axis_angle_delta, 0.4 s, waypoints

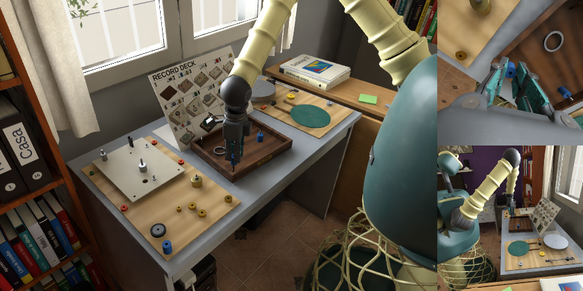R 596 27 98, 1 -4 -100, 1 -100 4, 20. Base. Camera 383 780 734, 26 -75 -61, -95 -33 -1

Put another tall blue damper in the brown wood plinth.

position: -0.1 0.0 -3.0; gripper: 0.0
base: 0.0 0.0 0.0
